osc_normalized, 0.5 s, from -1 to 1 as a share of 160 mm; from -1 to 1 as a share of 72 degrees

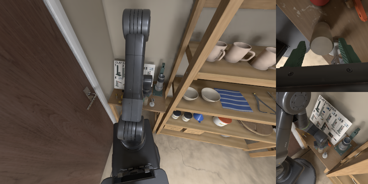R 384 -148 102, -1 0 -100, 67 -75 -1, 64. Camera -93 -11 794, 62 -9 -78, -14 -99 0

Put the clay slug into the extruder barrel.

[-0.001, -0.002, -0.007, 0.000, 0.000, 0.000, 0.57]
